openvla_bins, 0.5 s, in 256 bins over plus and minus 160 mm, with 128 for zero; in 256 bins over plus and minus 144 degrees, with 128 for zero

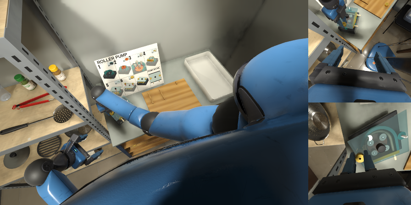R -270 59 888, 0 47 88, 88 -42 22, 26. L -282 194 641, 27 -6 96, 75 64 -17, 94. Camera 912, 0 -47 -88

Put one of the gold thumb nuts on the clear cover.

132 128 128 128 153 174 0 128 128 128 128 128 128 255
